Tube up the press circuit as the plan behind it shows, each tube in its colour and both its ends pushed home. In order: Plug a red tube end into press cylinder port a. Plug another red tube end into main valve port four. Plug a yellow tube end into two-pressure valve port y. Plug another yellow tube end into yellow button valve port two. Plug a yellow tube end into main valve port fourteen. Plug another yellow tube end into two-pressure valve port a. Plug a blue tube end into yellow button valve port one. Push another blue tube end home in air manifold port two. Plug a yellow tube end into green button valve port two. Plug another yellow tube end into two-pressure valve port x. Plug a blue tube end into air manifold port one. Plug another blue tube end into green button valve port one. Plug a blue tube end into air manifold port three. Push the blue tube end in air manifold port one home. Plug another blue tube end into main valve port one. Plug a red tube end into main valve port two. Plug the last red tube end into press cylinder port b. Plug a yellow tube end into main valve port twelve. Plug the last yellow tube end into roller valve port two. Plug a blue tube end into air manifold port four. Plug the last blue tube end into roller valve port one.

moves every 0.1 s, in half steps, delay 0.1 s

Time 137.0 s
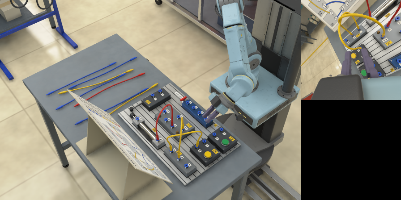C548 R537796490432564464478528593024e565717574

R520480480486472503500e546482522
R527482485488470503500e548484522
R529484489492470503500e550484523
R532486497496470500500
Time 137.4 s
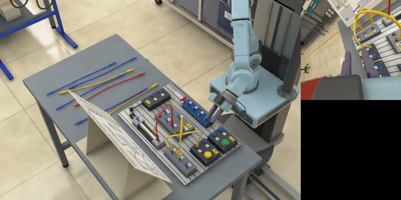C548 R542792486441558444457536583024e576713579

R532488503498468498500e549488526
R529492509502470498500
R525492512504474498500
R516492517506478497500
